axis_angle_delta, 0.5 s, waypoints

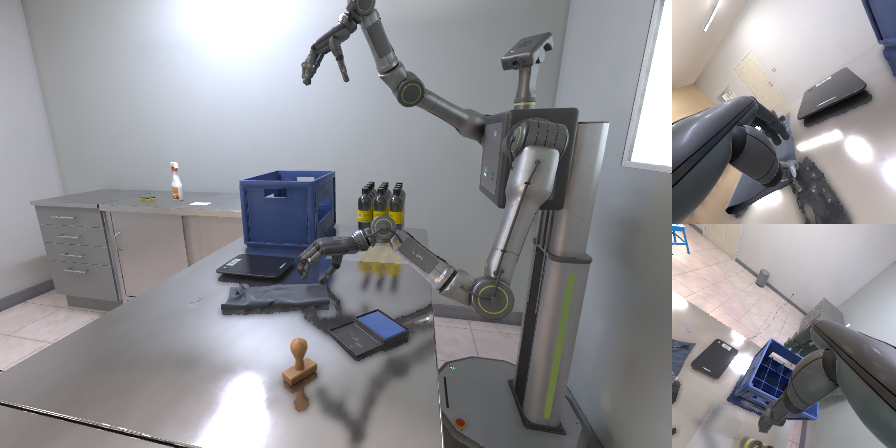R 696 140 612, 0 0 -100, 100 0 0, 114, tips 18 -13 147, 25 124 148, 5 125 149, -15 125 145, -33 123 122. L 671 403 30, 45 16 -88, -83 -28 -47, 37, tips 18 -30 148, 25 -85 149, 5 -85 149, -15 -85 144, -33 -87 130. Camera 386 1270 426, 23 -94 -25, -97 -24 -1

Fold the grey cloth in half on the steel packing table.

right position: 0.1 0.0 0.0; rotation: 0.66 -0.75 0.02 0.1
left position: -0.7 -0.1 -0.2; rotation: -0.16 0.96 0.21 0.2; gripper: 4.8; thumb: -0.1 1.1 0.1; index: 0.0 0.0 0.0; ring: 0.0 0.0 0.0; little: 0.0 0.0 0.0
